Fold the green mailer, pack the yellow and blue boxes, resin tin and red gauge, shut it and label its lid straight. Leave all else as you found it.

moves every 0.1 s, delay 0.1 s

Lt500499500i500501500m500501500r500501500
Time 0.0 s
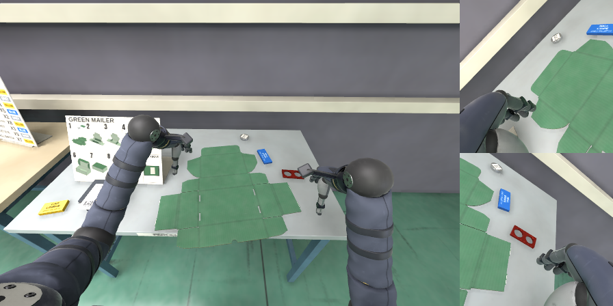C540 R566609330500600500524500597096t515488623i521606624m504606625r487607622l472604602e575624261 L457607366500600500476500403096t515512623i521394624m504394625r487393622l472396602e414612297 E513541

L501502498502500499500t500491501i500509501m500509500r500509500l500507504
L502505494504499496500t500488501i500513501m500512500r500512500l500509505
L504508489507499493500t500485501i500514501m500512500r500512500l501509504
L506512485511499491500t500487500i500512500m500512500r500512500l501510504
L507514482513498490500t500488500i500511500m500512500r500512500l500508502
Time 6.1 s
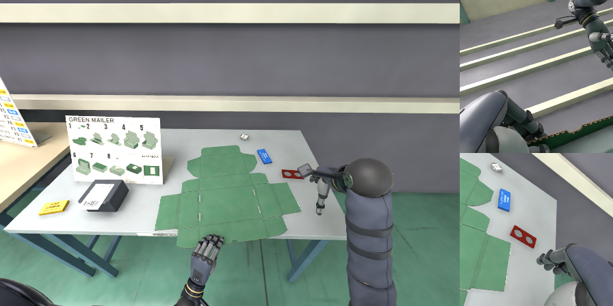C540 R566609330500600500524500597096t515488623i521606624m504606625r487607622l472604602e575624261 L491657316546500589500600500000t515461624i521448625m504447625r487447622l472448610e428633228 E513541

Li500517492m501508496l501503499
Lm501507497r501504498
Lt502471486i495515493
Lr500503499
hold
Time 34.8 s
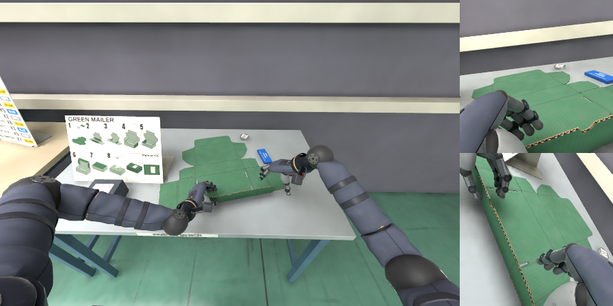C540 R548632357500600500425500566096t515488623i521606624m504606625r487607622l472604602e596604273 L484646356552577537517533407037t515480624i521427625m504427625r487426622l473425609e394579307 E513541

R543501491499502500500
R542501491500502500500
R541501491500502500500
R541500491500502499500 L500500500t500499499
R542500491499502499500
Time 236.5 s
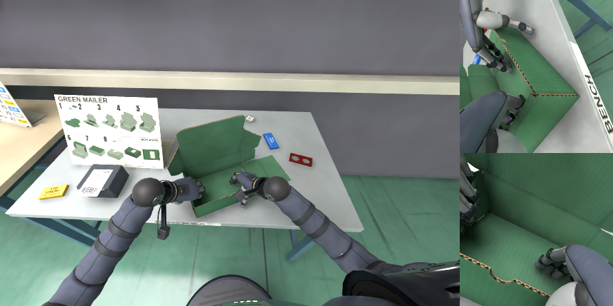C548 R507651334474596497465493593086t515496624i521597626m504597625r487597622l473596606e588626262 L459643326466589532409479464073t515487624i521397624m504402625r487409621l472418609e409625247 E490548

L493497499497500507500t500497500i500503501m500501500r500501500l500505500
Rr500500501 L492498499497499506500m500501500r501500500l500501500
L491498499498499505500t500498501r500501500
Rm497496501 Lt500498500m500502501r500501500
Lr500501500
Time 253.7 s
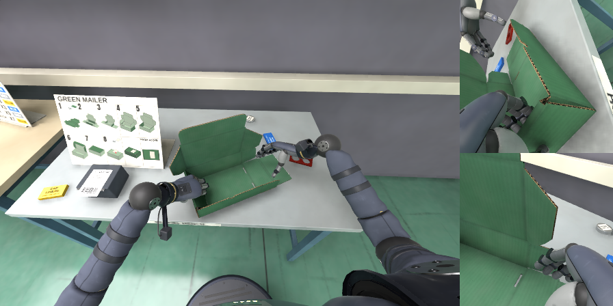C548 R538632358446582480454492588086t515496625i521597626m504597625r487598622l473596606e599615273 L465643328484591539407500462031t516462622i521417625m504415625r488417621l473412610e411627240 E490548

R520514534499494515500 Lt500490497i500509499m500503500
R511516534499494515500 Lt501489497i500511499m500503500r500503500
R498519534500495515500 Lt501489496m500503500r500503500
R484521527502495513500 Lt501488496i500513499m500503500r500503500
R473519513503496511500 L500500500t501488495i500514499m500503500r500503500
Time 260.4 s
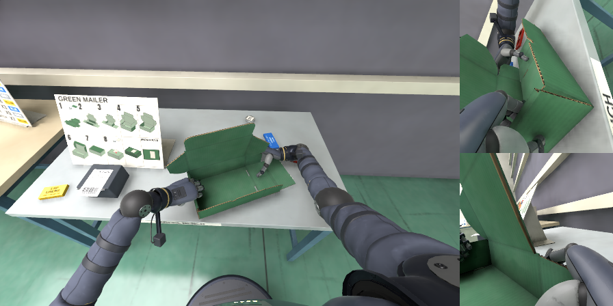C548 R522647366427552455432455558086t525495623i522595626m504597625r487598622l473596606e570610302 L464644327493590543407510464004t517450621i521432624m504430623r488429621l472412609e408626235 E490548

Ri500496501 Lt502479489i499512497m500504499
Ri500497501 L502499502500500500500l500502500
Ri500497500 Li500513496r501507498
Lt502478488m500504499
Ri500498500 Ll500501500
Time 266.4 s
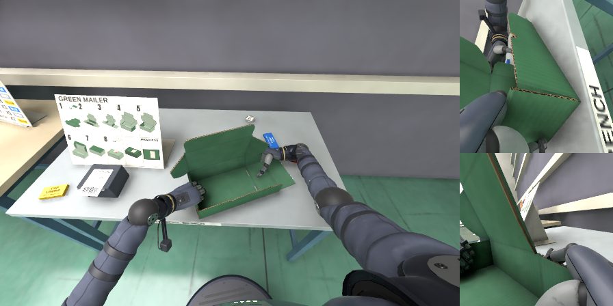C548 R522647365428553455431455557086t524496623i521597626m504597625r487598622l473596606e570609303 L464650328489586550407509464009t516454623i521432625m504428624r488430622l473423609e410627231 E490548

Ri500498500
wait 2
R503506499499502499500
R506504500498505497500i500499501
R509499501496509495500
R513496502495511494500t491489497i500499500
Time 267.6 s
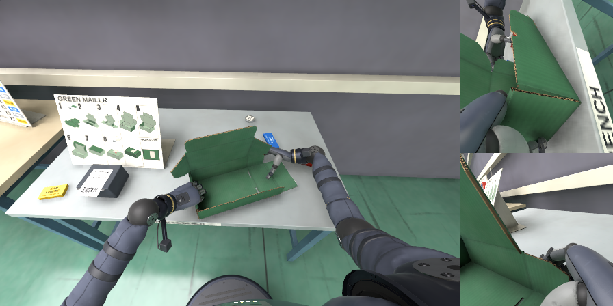C548 R533645362426559468447478582092t515491623i521597625m504597625r487598622l473596606e584620281 L465649328490586550407510464007t516452623i521432625m504429624r488429622l473423609e410627230 E490548

R505497483491511494500t500506502
R500496481491510493500t498503500 Lr500502499
R496495480491510492500 Lt500494498
R491495480490509492500i500496501 Lr500502499
R486496480491508492500
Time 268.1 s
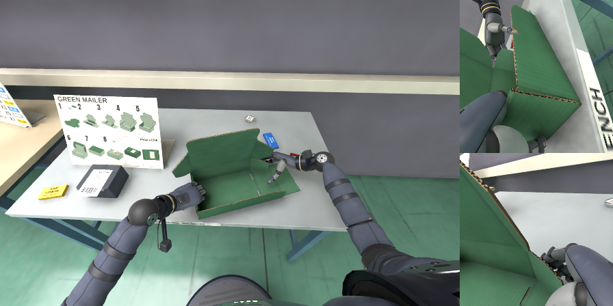C548 R533642353428564473464499593088t515497624i520601624m504597625r487598622l473596606e594621267 L465650327490586550407510465007t516451622i521431625m504428625r488427622l473423609e409627230 E490548

R481497482493507493500i502494502 Lr500502500
R477498484494507493500i502492502
R474498488495507494500i503492502
R475498493497506495500
R480499497497505496500
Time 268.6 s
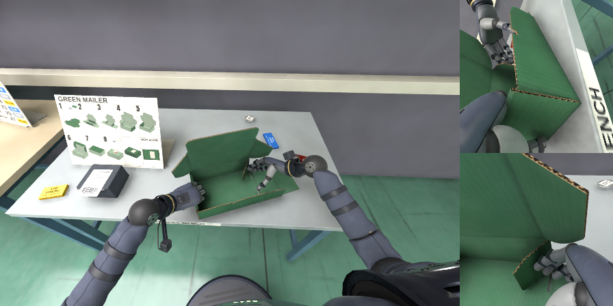C548 R522641345433570477479512597084t515496624i521593626m504597625r487598622l473596606e594622263 L465650328490586550407510464007t516452623i521431625m504428625r488427622l473423609e410627230 E490548

R487499500497504497500i501501500
R498496503497503500500i500502500
R509492504497503503500i500503500
R516488504497505506500i500503499
R517487504498507509500i500503499
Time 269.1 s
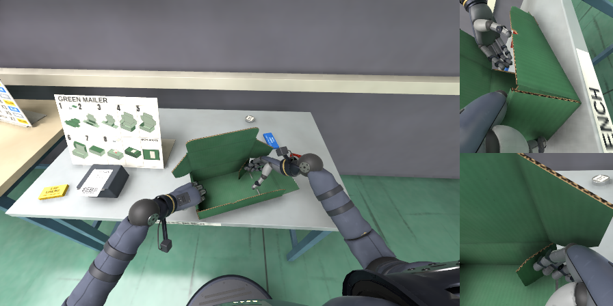C548 R522637346429567478486517598085t515497624i521595626m504597625r487598622l473596606e593622262 L465650328489586550407510464007t516452623i521431625m504428625r488427622l473423609e410627230 E490548

R512486502499509510500i500503499
R508487500500511510500i500503499
R505487499501511510500
R504488500501511510500
R503488500502511510500i499500500
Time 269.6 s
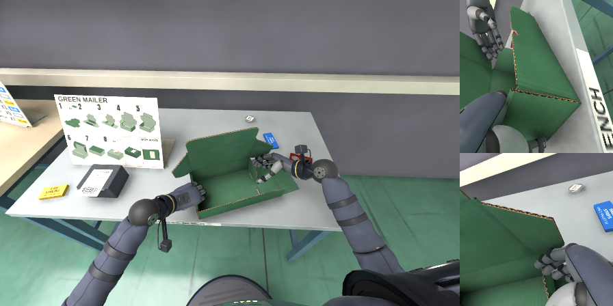C548 R526628346414551496504515599086t515497624i521598625m504597625r487598622l473596606e592625252 L465650328489586550407510464007t516452623i521431624m504428625r488427622l473423609e410627230 E490548

R501489499503512509500
R498491499504512508500
R496492499506511507500
R494493499507511507500
R494492498507512507500m500501500
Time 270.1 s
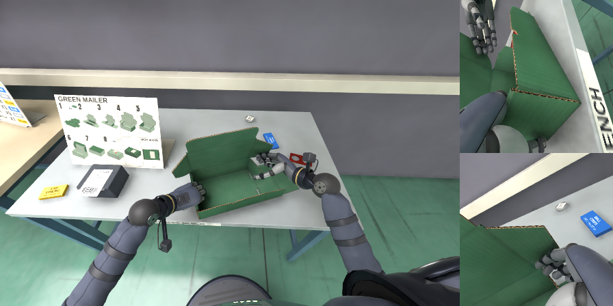C548 R525622346409538518522508597086t515497624i520598625m504597625r487598622l473596606e582629240 L465650328489586550407510464007t516452623i521431624m504428625r488427622l473423609e410627230 E490548

R494493498506512507500
R494493499506512507500e473504479
R494494500505509505500e482502484
R496497500504506504500e489500489
R498499500502503502500e494500494
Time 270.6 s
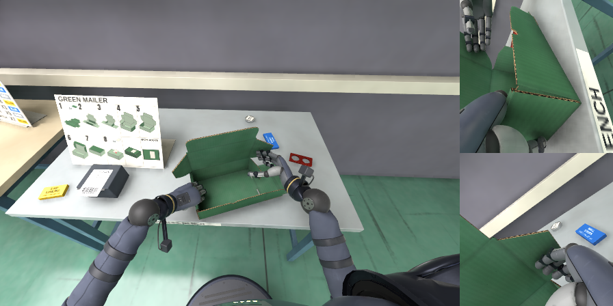C548 R523618346411526538540501592086t515497624i520598625m504597625r487598622l473596606e570631230 L465650328489586550407510464007t516452623i521431624m504428625r488427622l473423609e410627230 E490548

Re498500498
hold
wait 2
R500501502
R500501503
R499501503
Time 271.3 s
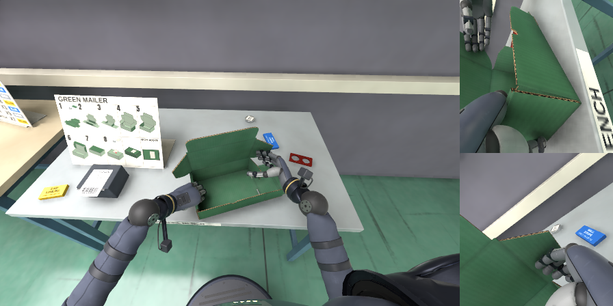C548 R522618346411525539540501591086t515497624i520598625m504597625r487598622l473596606e569631230 L465650328489586550407510464007t516452623i521431624m504428625r488427622l473423609e410627230 E490548

hold
hold
hold
R498499503500504501500e490502497 Lt501485493i500508498m500503499r500503499
R495496504501508502500e477503495 Lt503475486i500514496m500507498r500505499l500501500
R493493506501510502500i501500500e466503496 Lt503471483i499516496m500507498
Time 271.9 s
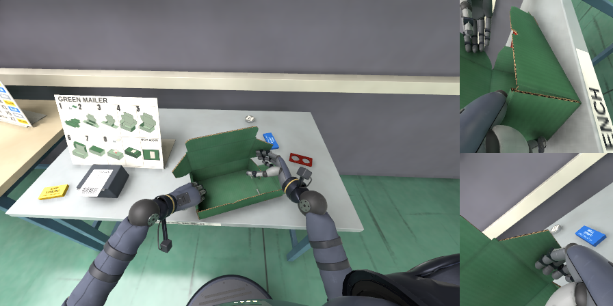C548 R522618347413524543544501590086t515497624i520597625m504597625r487598622l473596606e564632229 L465650328489586550407510464005t516451622i521432624m504429624r488427622l473423609e410627230 E490548

R492491509500511501500e463502499 Lm500507498
R493489511500508500500e476502508 Lr500505499l500501500
R495488512499503499500e494503516
R496488514499500498500e505504522 Ll500501500
R496490516498500497500e509503525 Li500515495l500501500
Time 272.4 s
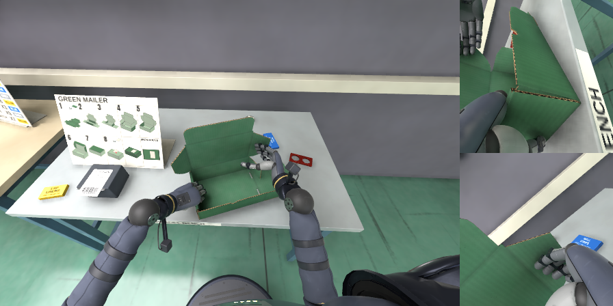C548 R519612352419524553555501583086t515497624i521596625m504598625r487598622l473596606e555634234 L465650327489586550407509464004t516450622i520433625m504430624r487428622l473424609e410627230 E490548

R496494517497500496500i501502500e510502528
R496496518497500495500e512501529
R496498518497500494500e513500530
R496499518496500494500i500502500e513499529
R497500512i500502500e508499519
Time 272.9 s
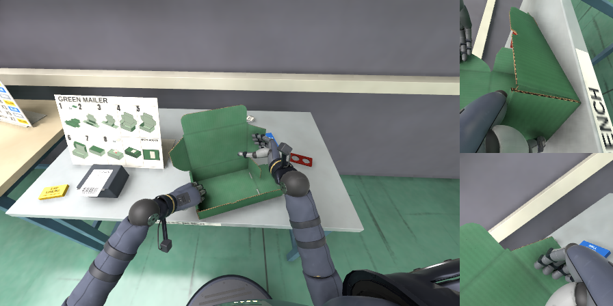C548 R516609361422535552555501583086t515497624i522597626m504597625r487598622l473596606e561634250 L465650328489586550407509464004t516450622i521433625m504430624r487428622l473425609e410627230 E490548

Re503499506
hold
Ri499502499
hold
R500501503500500499500
R498502509498500497500i500501500e507499513
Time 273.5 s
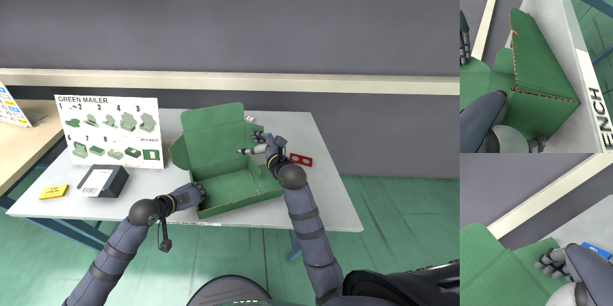C548 R516609363422537551555500583086t515497624i521598625m504597625r487598622l473596606e562634252 L465650328489586550407509464004t516450622i521433625m504430624r487428622l473425609e410627230 E490548

R496504515496500495500i500501500e513496524
R496505518496500494500e515494528
R496506518496499494500e514493528
R496507518496499494500e507494525
R496508517496500494500i500499500e500495522
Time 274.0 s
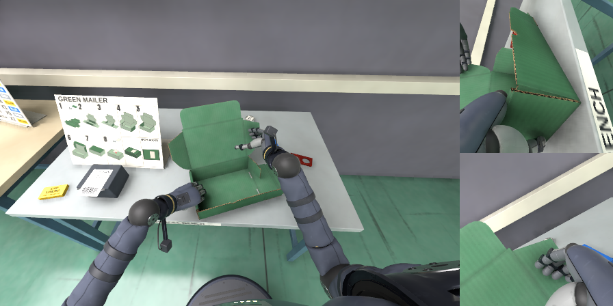C548 R514611370426547548555500584085t515497624i521598625m504595625r487598622l473596606e568631265 L465650328489586550407509464004t516450622i521433625m504430624r487428622l473425609e410627230 E490548

R496507514496500495500m500503500e498496517
R498505510497500496500m500504500
R499503506m500505500
R499503503499500499500
hold
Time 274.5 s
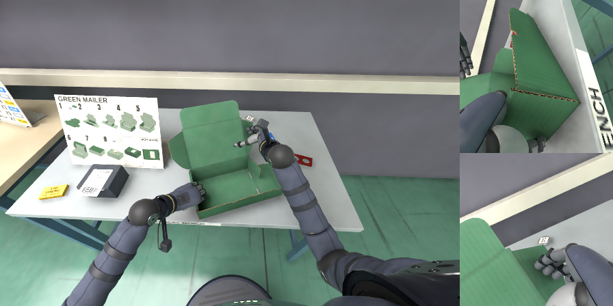C548 R513613374430554547556500583086t515497624i521597625m504598625r487598622l473596606e567630270 L465650328489586550407509464004t516451622i521433625m504430624r487428622l473425609e410627230 E490548

hold
R504503495499498499500t500505500i500496500m500497500r500496500l500496502
R511505488499497498500t500513500i500488500m500488500r500489500l500488503
R520507480498496498500t500513500i500488500r500489500l500489502
R525508473497495497500t500512500i500488500m500488500r500489500l500489500
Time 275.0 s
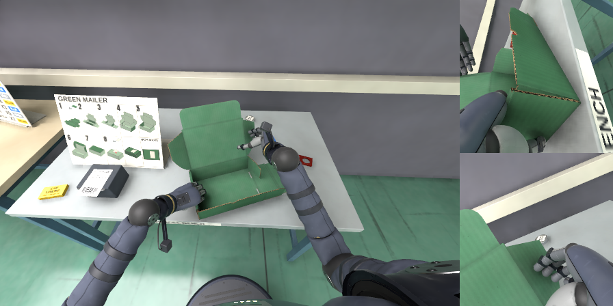C548 R518615368430556543553500585066t515507624i521587625m504589625r487588622l473585610e574629266 L465650327489586550407509464004t516451622i521433625m504430624r487428622l473425609e410627230 E490548

R528508470497495496500t500512500i500488500m500488500r500488500l500493499
R528508471497495496500t500511500i500488500m500488500r500488500l499491499
R527509471497495496500t500509500i500488500m500488500r500488500l500488500e539487471
R525508471498495496500t500509500i500488500m500488500r500487500l500488500e538484470
R523508469498495496500t500509500i500488500m500488500r500487500l500488500e536481469
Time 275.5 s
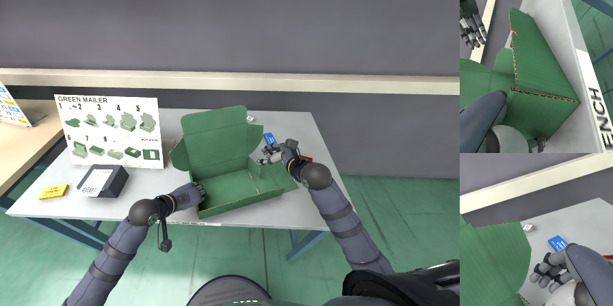C548 R533620351431563534545501589032t515523624i521569625m504570625r487570622l473568609e594624250 L465650327489586550407509464004t516451622i521433625m504430624r487428622l473425609e410627230 E490548

R521509468498494495500t500510500i500488500m500488500r500487500l500495500e533479467
R520509467498493495500t500510500i500494500m500495500r500494500l500495500
R518509466498493495500t500506500i500495500m500494500r500496499l500496500
R518509465497493495500t500504500
R517510466497493495500t500502499i500497499m500498499r500499500
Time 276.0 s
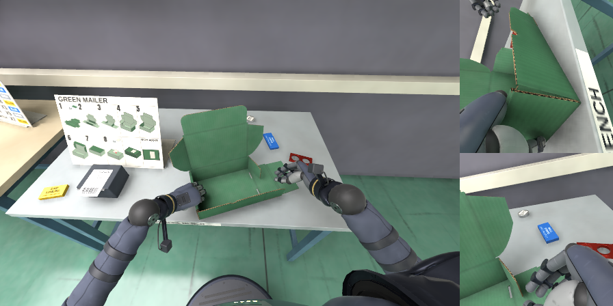C548 R544624331433571524534501594008t515535625i521557626m504558626r487557621l472559609e610610231 L465650327489586550407509464004t516451622i521433625m504430624r487428622l473425609e410627230 E490548

R515513470498494496500t501510497i500494498m500497499
R513517476499495497500t500502499i500499499m500499499
R507527487499497498500t500506498i500498499m500498499
R502535498t501508497i499496498m500497499
R499532503t501509497
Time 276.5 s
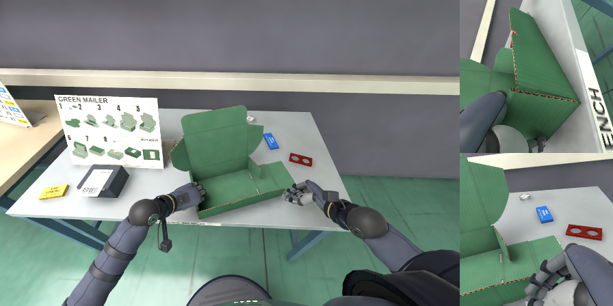C548 R549636320436574517527501596000t515542622i521553624m504555624r487557622l472559609e614602218 L465650328489586550407509464004t516451622i521433625m504430624r487428622l473425609e410627230 E490548

R499524504
R499513503i500496499
Rt501504499i500496499
Rt500493503i500503502m500503502
Ri500503501
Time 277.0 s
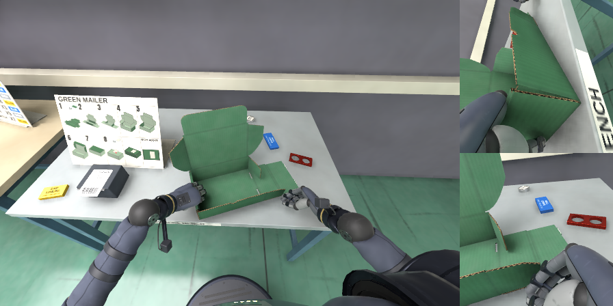C548 R549643321436574517527501596000t515542623i521554625m504554624r487557622l472559609e612604218 L465650327489586550407509464004t516450622i521433625m504430624r487428622l473425609e410627230 E490548

R500501502t500495502
R499501507m500501500
R497501513500499500500
R494501519500497500500
R492501524499495500500e509503534
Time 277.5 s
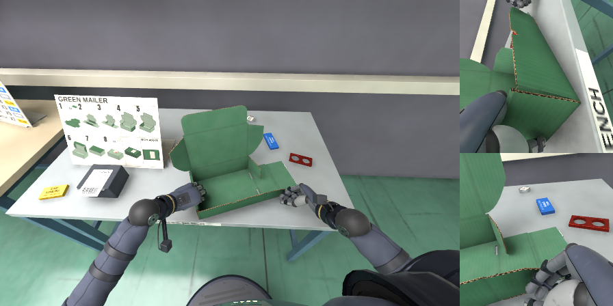C548 R548643326435574516525501597004t515537625i521556625m504556625r487557622l472559609e612606224 L465650327489586550407509464004t516450622i521433625m504430624r487428622l473425609e410627230 E490548

R490501526500492500500e513498541
R488501525500489500500e515492543
R486501521500486500500e515487545
R484500517500485500500e514484545
R483500514500484500500e511484542
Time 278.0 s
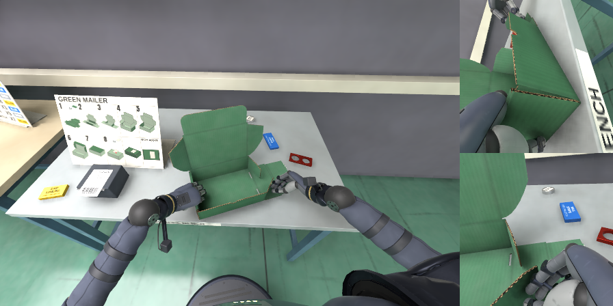C548 R540643337433574501503501600003t515537625i521555625m504556625r487557622l472559609e620601248 L465650327489586550407509464004t516451622i521433625m504430624r487428622l473425609e410627230 E490548

R483500511500484500500i501503501
R483501507500484500500
R481501503500483500500
R479501500500483500500
R479500497500484500500
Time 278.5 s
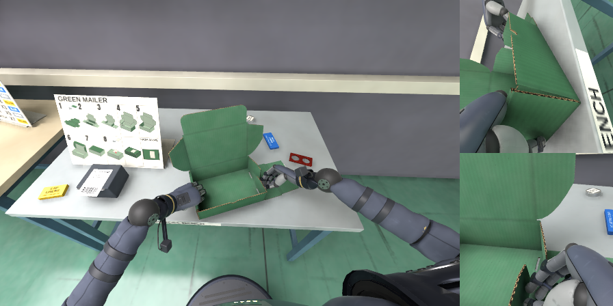C548 R531643338436575481472501596004t515537625i521557626m504556625r487557622l472559609e620598264 L465649327489586550407509464004t516451622i521433625m504430624r487428622l473425609e410627230 E490548

R482500495499487500500
R488500495499491500500i499499500
R501498499
R515495503500500501500t502499500
R528491506501502501500
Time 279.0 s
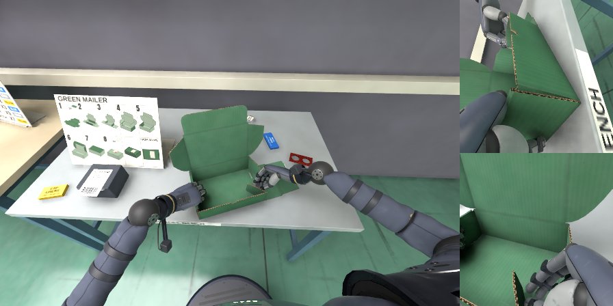C548 R529641337439574472459501591004t514538624i521557626m504556625r487557622l472559609e619598267 L465649327489586550407509464004t516450622i521433625m504430624r487428622l473425609e410627230 E490548

R533489507502502500500
R522492505 L498515499
R508498503501500500500
Rt499500500
hold
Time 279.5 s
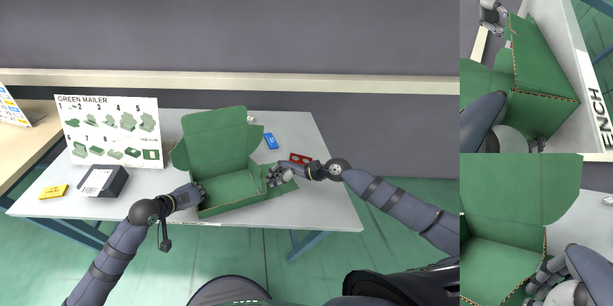C548 R538638338439575475461499592005t516537624i521556626m504556625r487557622l472559609e623592265 L465649327489586550407509464004t516450622i521433625m504430624r487428622l473425609e410627230 E490548

R500500501501499500500t499496500i500504500m500504500r500504500l500505500
R508495501506497500500t500488500i500513500m500513500r501508499l501510500
R516491501512496500500t500483500i500516500m500518500r501514500l500517500
R518489500515494500500t500486500i500514500r500511500l500514500
R517489500516493501500r500510500
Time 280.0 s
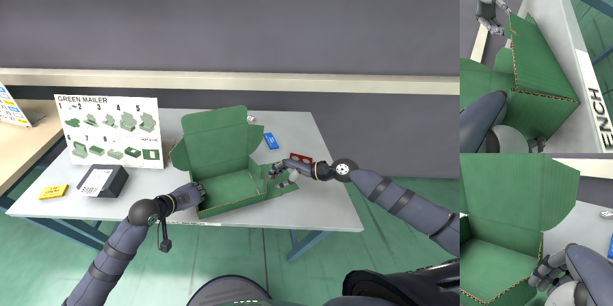C548 R544635338440578483455485588036t515521624i521572626m504573625r488570622l472575609e626589260 L465649327489586550407509464004t516450622i521433625m504430624r487428622l473425609e410627230 E490548

R517489501517493501500
R517490501517493501500r500503500
R517490501517493501500
R517490500516493501500e495512482 L498515499504500503500
R517491500516493501500e493512484 L498515499504500502500
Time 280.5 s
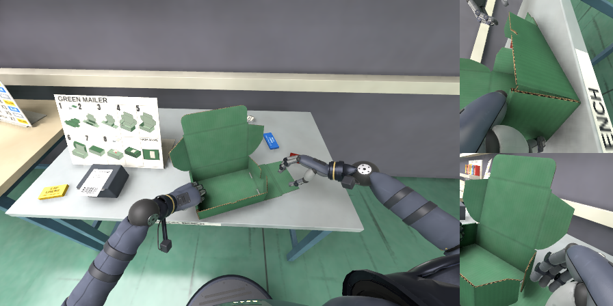C548 R553628339440580501445458572042t515518624i521575626m504575625r488575621l472577609e625593250 L465649327490586551407510464004t516451622i521433625m504430624r487428622l473425609e409627230 E490548

R517492500517493500500 L497515499504500502500
R517496500517493500500 L497515499504500501500
R516501499517493501500 L497516498504500500500
R515503499517493501500 L497516499505500500500
R515504498516493501500 L498516499505500500500
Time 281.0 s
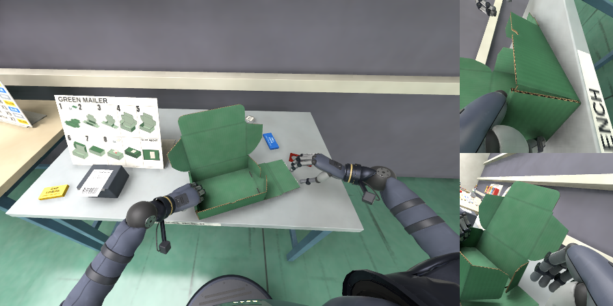C548 R563627338437576519438437547042t515518624i521575626m504575625r488575621l472577609e618604243 L465650327494585552408515464004t515451622i521433625m504430624r487428622l473425609e408627228 E490548

R516506498516493500500 L498516499504500500500
R517506499517494500500 L498516499504500500500
R517506500517493501500 L498515499505500500500
R516506499516493501500 L498515499505500500500
R516506499516493500500e495506507 L499515499504500501500
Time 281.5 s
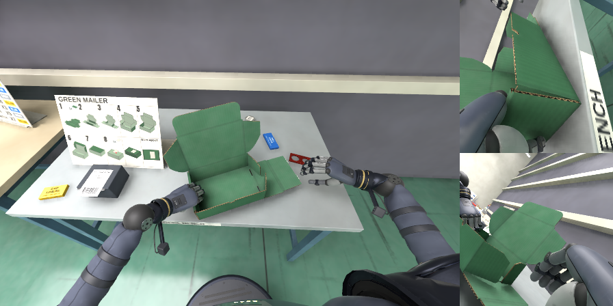C548 R572629337433566534435426517042t515518624i521575626m504575625r488575621l472577609e612611244 L464650327499584554409522464004t515451622i521433625m504430624r487428622l473425609e406626226 E490548

R514507500517493500500e496505509 L499515499
R508514503517493500500e492508514
R500522504515493501500e488511516
R494523505512495500500e487510515
R493519505509496500500e489507512
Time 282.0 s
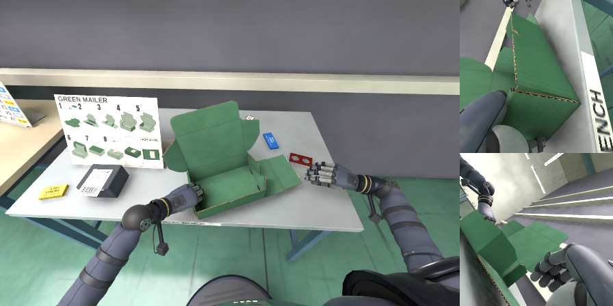C548 R574636338428554544435425486042t515518624i521575626m504575625r488575621l472577609e607615250 L464650327500584554409522464004t515450622i521433625m504430624r487428622l473425609e406626226 E490548

R495511503505498500500
hold
hold
hold
R496506504
R492510506500499500500
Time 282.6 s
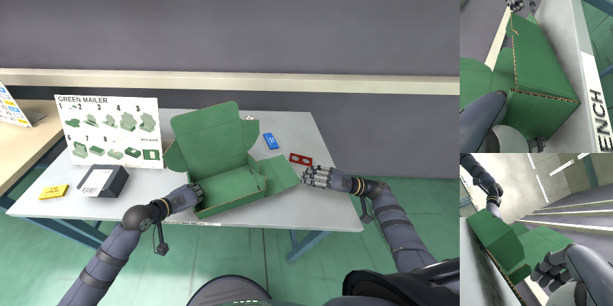C548 R573639339427552545436426482042t515518624i521575626m504575625r488575621l472577609e605617253 L464650327500584554409522464004t515450622i521433625m504430624r487428622l473425609e406626226 E490548

R488510508
R486508508
R485505508
R486503507
R489501507
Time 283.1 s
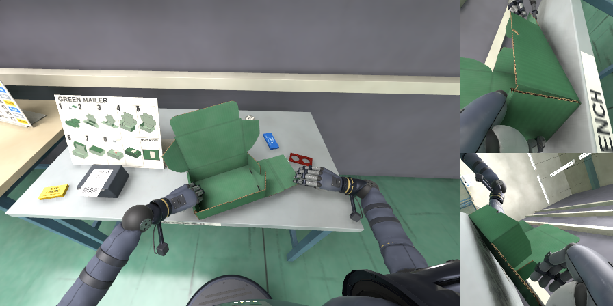C548 R565643343427552544436426481042t515518624i521575626m504575625r488575621l472577609e601619256 L464650327500584554409522464004t515450622i521433625m504430624r487428622l473425609e406626226 E490548

R492501505
R495501503
hold
hold
hold
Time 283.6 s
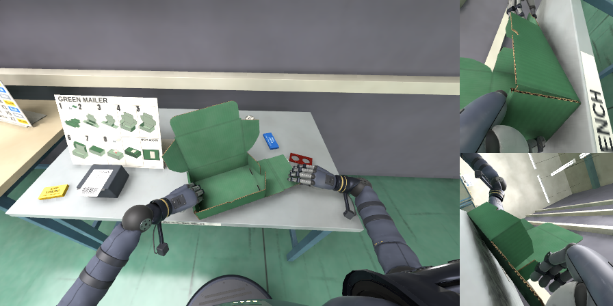C548 R563643344427552544436426481042t515518624i521575626m504575625r488575621l472577609e600620257 L464650327500584554409522464004t515450622i521433625m504430624r487428622l473425609e406626226 E490548

Rt500506500i500494500m500495500r500495500l500495500
hold
Rt500505500i500494500m500495500r500495500l500495500
Rt500504500i500494500m500495500r500495500l500495500
Rt500504500i500494500m500495500r500495500l500495500
Rt500504500i500493500m500495500r500495500l500495500
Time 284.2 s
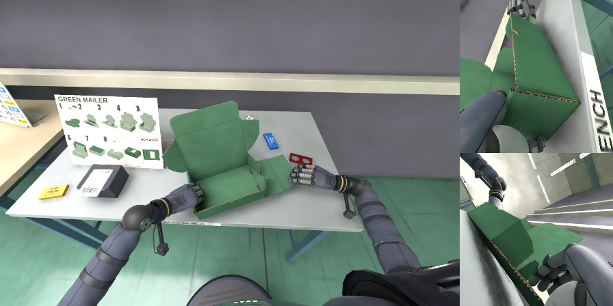C548 R563643344427552544436426481025t515526624i521565626m504567625r488567621l472569609e600620257 L464650327500584554409522464004t515450622i521433625m504430624r487428622l473425609e406626226 E490548

Rt500505500i500493500m500495500r500495500l500495500
Rt500505500i500493500m500495500r500495500l500495500
Rt500505500i500493500m500495500r500495500l500495500
Rt500505500i500493499m500495500r500495500l500495500
Rt500500499i500498499m500495500r500495500l500494500
